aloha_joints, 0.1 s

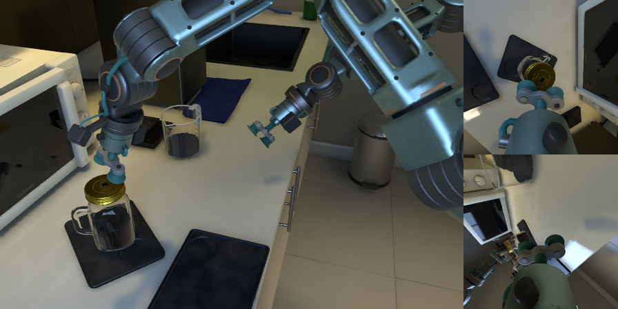R joints 105 -10 68 84 20 3 27, 500 282 125, 21 74 -64, -17 -62 -77, 40. L joints 132 7 -67 101 -45 -17 -101, 457 626 188, 25 24 -94, 93 20 30, 40. Torso joints 707. Camera -163 722 627, 72 -40 -57, -49 -87 0
[2.311, 0.125, -1.171, 1.756, -0.789, -0.300, -1.760, 1.00, 1.841, -0.179, 1.178, 1.460, 0.354, 0.056, 0.463, 1.00, 0.707]

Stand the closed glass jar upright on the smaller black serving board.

[2.331, 0.045, -1.194, 1.919, -0.753, -0.098, -1.826, 1.00, 1.841, -0.179, 1.178, 1.460, 0.354, 0.056, 0.463, 1.00, 0.707]
